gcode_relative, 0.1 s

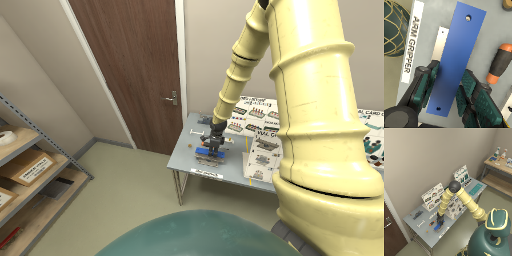R 566 -265 100, 0 0 -100, 88 -47 0, 39. Camera 130 -21 749, 71 -18 -68, -24 -97 0

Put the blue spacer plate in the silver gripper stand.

G91 G1 X0.1 Y-0.1 Z-2.1 A0.0 B0.0 C0.0 S0.2
